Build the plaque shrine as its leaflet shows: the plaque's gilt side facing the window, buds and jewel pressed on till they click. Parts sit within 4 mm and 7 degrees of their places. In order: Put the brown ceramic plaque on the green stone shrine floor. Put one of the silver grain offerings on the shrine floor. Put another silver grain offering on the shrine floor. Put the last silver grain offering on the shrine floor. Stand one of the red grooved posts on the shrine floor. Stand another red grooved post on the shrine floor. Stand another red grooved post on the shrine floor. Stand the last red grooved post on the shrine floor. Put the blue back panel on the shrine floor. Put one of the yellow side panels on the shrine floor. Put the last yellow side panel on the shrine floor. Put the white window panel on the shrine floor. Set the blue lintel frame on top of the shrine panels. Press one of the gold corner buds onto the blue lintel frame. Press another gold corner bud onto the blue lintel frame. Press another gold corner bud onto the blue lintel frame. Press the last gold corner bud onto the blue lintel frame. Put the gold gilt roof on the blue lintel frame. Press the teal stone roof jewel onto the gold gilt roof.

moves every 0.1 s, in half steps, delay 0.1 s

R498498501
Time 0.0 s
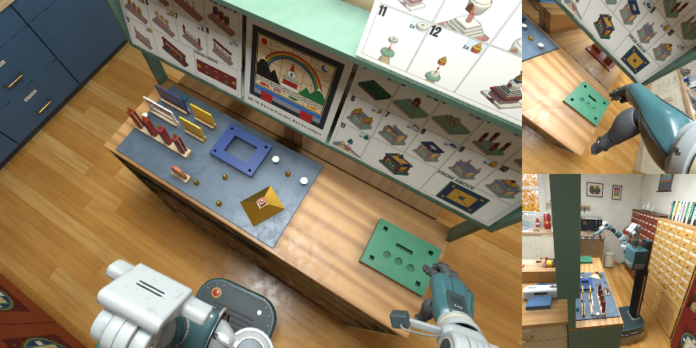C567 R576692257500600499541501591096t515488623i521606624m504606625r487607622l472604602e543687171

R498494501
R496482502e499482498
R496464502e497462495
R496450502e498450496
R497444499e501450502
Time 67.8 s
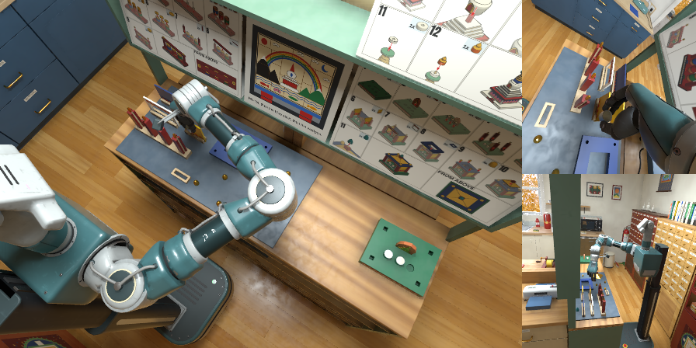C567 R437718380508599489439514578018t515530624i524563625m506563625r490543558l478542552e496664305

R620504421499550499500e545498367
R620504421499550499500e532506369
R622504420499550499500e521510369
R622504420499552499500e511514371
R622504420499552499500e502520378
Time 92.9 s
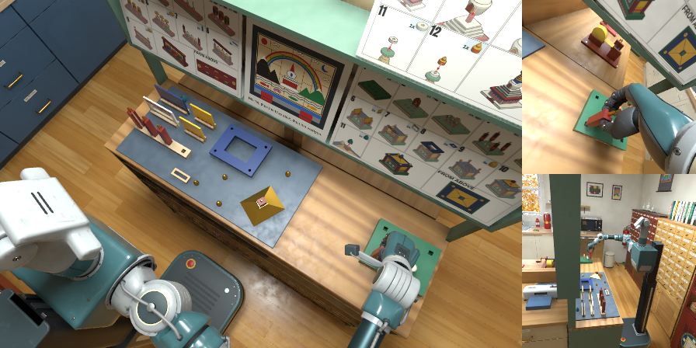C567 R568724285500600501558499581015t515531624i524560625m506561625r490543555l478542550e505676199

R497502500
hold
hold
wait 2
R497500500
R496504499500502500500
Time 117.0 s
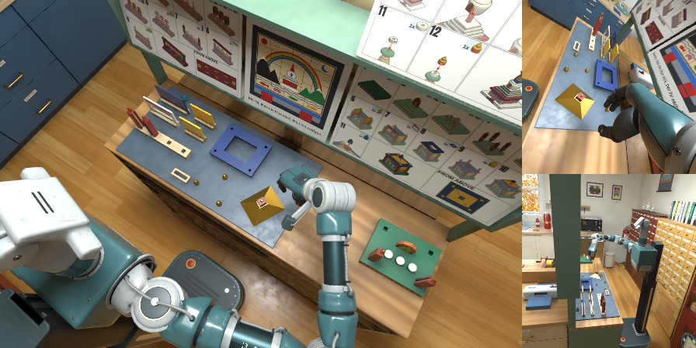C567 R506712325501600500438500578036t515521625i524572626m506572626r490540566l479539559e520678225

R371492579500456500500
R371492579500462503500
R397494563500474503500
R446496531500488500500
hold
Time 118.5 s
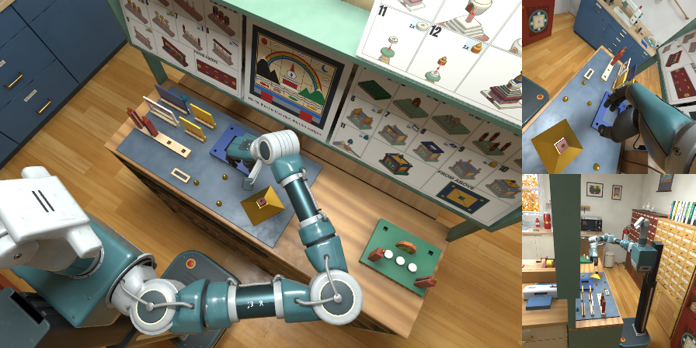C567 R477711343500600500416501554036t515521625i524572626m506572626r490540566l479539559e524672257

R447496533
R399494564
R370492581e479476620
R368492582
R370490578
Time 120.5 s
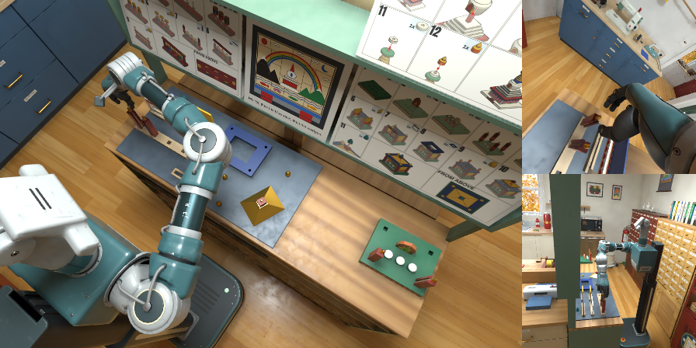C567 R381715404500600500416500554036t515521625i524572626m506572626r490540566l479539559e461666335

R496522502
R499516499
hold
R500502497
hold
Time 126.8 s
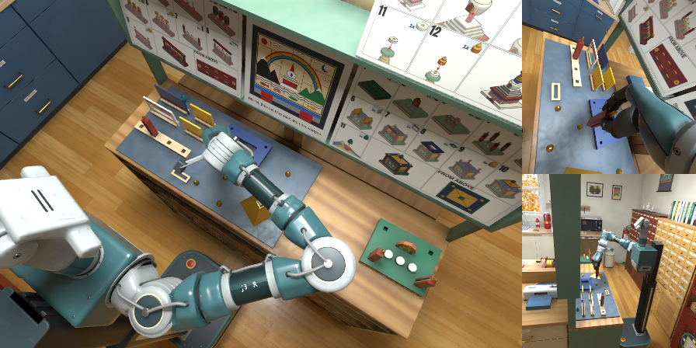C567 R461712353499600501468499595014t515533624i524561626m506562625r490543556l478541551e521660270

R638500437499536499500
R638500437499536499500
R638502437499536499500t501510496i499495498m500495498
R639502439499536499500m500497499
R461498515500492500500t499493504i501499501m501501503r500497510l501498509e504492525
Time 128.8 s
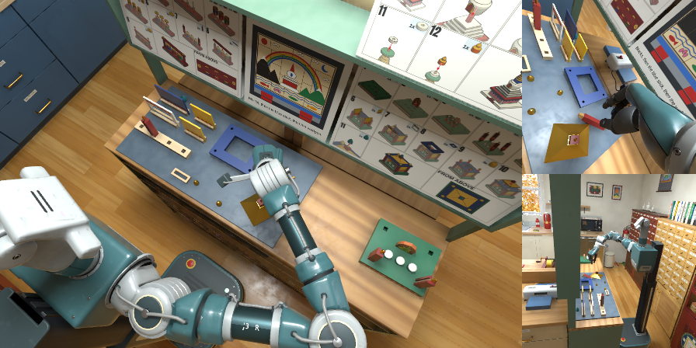C567 R489712340499600500492500600020t515523627i523579630m505538597r490540562l479539556e523666240

Rt501473495i494519495r500500502
Rr500500502l500500502
Rm500502497r500500502
Rr500500502l500500501
Rl500500501
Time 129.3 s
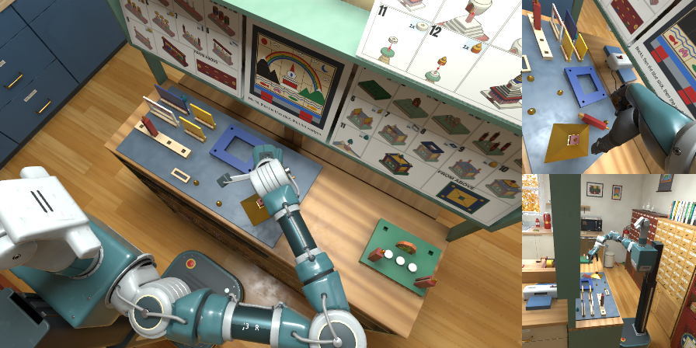C567 R489712340499600500492500600071t515488623i516605624m506543575r490540565l479539559e523666240

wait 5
R504514507t500511502i499495502
R513530512497500503500t500517502i499489502
R523546519490498510500t500517501i499489501
R529556525485498516500t500512500i500488500
R532562527481496520500t500511500i500490500
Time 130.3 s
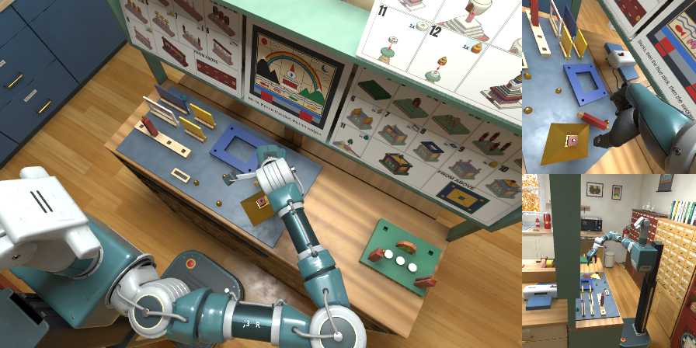C567 R492717342496600497492502600052t515502625i515595626m506544575r490540566l479539560e523667242

R531564526477496522500t500513500i500489500
R528560523478496521500t500508500i500488500
R522558521482498516500i500489500
R515552514490498510500t500502500i500495500e500516535
R509546508495500506500i500495500
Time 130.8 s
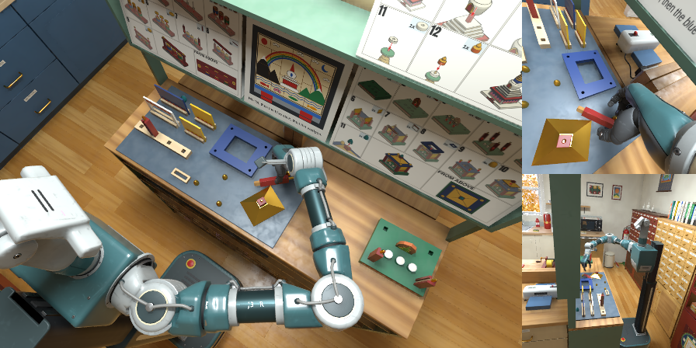C567 R500734348479595478486519597030t515516624i515578626m506544575r490540566l479539560e524673255

R506536505t500503500
R500530503t500503500
R499520501t501505499i501494499m500500499
R497512500t500501500i500499500
R499506499t500501500
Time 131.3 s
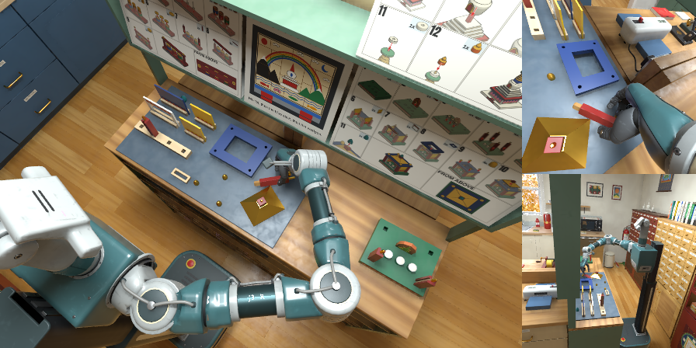C567 R501743349476594476486521597024t515520624i515573625m506544574r490540566l479539560e524676258

Rm500500501
hold
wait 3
R496498502
R493498502
hold
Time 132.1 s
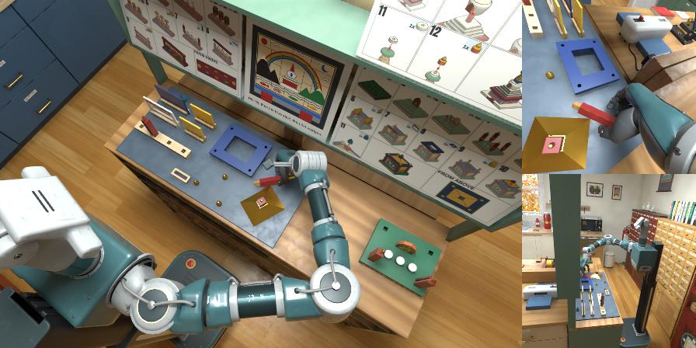C567 R501744349476594476486521597023t515520624i515573626m506543575r490540566l479539560e524676258

hold
hold
R501514501500498500500
R506528503499498501500
R503532503
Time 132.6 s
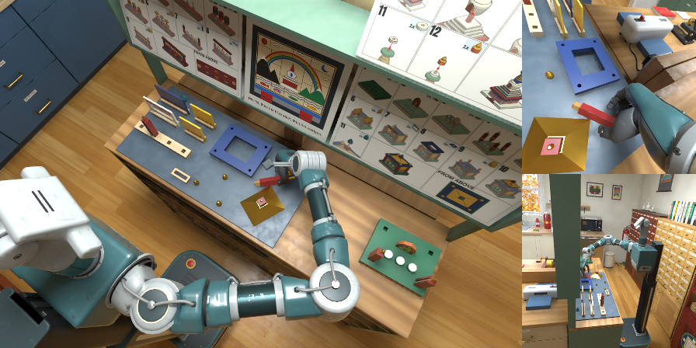C567 R501746350476594476485521597023t515520624i515573626m506543575r490540566l479539560e524677259

R499526501
R496518499
R497510497
R499504499
R497502500
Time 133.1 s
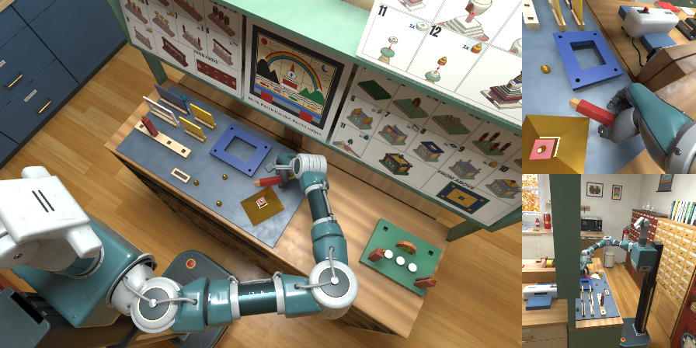C567 R502751350476594475485522596023t515520624i515573626m506543575r490540566l479539560e524680260

R497502500
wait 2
Rt500505500i500495500
hold
Rt500505500i500495500
Rt500504500i500495500
Rt500504500i500495500
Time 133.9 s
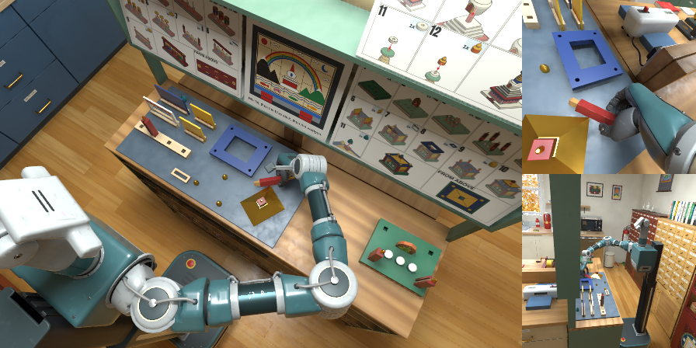C567 R502751350476594475485521596016t515525624i515568626m506543575r490540566l479539560e524680260

Rt500504500i500494500
Rt500504500i500494500
Rt500504500i500494500
Rt500504500i500498500
Rt500503499i501495498m500500499
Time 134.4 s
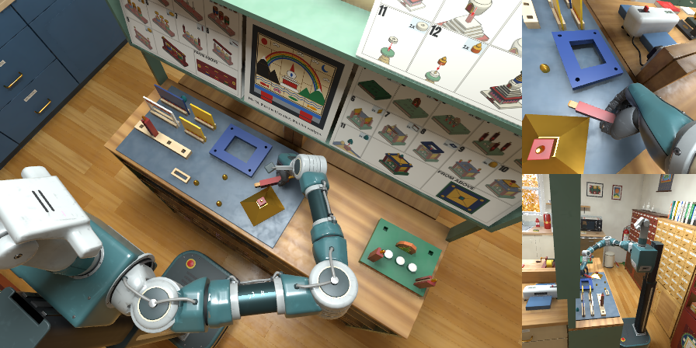C567 R502752350476594475485522596008t515529625i515562626m506544575r490540566l479539560e524680260

Rt500508498i501491497m500500497r500501498l500501498
Rt501510497i502489496r500500497l501500497
Ri501491497m500500497
Rt501511497i502490497m500500497r500500497l501501497
Rm500500497r500500497l501500498
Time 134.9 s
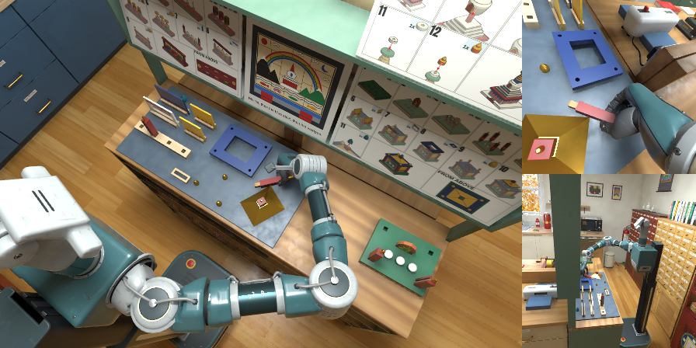C567 R502752350476594475485522596007t515530624i516560625m506544572r490540563l479539557e524680260

Rm500500497l500500498
R497498500m500500497r500500497l500500498
R497490500
R497478500m500500497r500501497l500501498
R499466499
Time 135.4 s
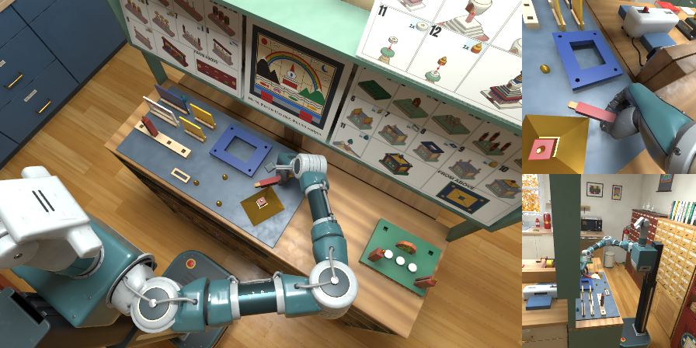C567 R502750350476594475485522596007t515531624i516561625m506544567r491540559l479540554e524680260

R501460496m500500497r499501498l500501498
R507458493501498496500e502478489
R514460488504496490500
R518464487505494483500m500501498r500501499l500501499
R519472485506494476500
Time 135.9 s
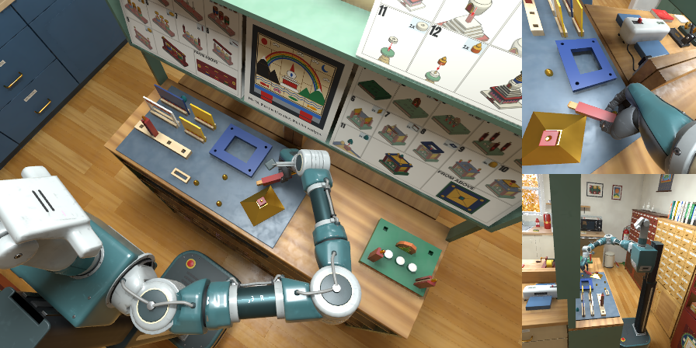C567 R505741349480595477484520597007t515531624i516561625m506544564r490541557l478541552e524675257

R519478482508492471500
R521482481509490470500
R521486481510490469500
R518490481513490468500
R516490480513490468500
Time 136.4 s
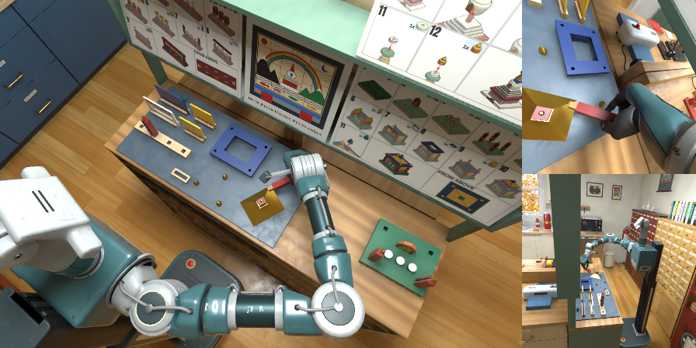C567 R512736344507599484481517597007t515531624i516561625m506545563r490542556l478542551e524672250

R515490478513490468500
R512490478513490468500
R511492477513490468500
R510492474513490468500
R509494473513492468500
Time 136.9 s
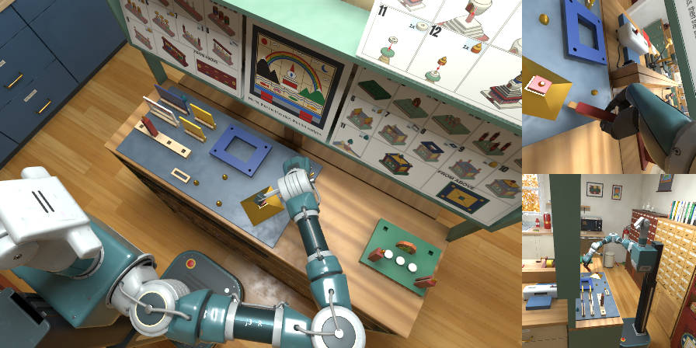C567 R517734340535594499476510597007t515531624i516561625m506545563r490542556l478542551e523672239

R508494474515492470500
R506494473515490470500
R506494473515490470500
R505494472515490470500
R506494470516490471500
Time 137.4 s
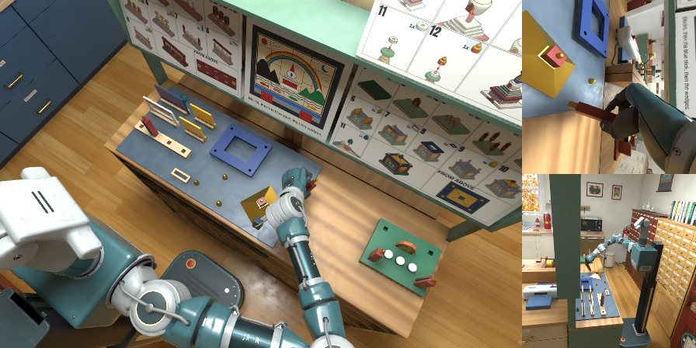C567 R521732333558580514470505595007t515531624i516561625m506545563r490542556l478542551e520675227

R505496469516490471500
R505496469517490470500t502510497i501490497r500501499
R503496467517490470500
R505496466516490471500
R505498466517492473500
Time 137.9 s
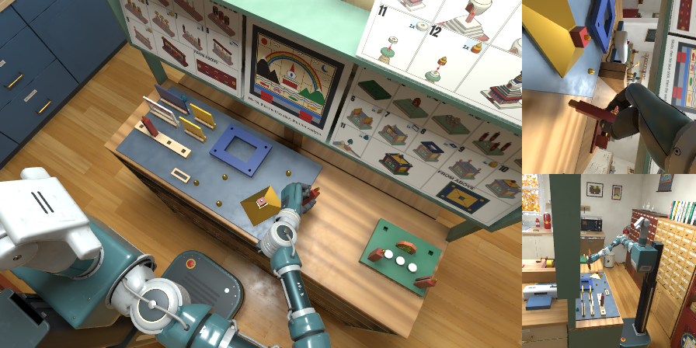C567 R523730326575559531462499593007t516531624i516561625m506545563r490543556l478542551e515678213

R505498466516492474500
R505500466515492475500t500508498i501491497
R506500470513492480500t500505499i500494499m500500501r500500501l500500501
R503502473511494483500t500504499i500495499m500499503r500499502l501499502
R503506476508496488500m500499504r500499503
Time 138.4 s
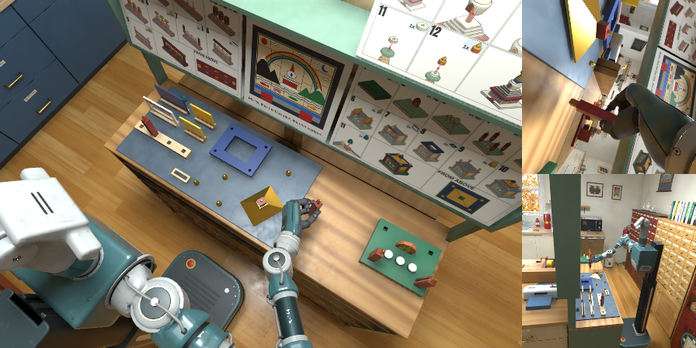C567 R526729318582538543455494589007t516531624i515561626m506545563r490543556l478542551e508677202

R503510476505498491500r500499503l501499502
R505514480m500500502l500499502
R502520486
R500520492
R498516496
